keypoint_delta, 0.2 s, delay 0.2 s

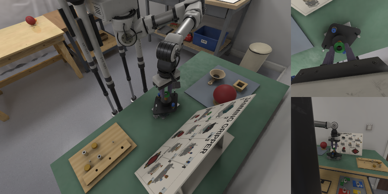R 53 499 427, 1 100 0, -84 1 -54, 33. Base. Camera 618, -7 77 63, 100 9 0

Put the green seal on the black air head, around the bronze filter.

R501513499493501496507501505 B500500500
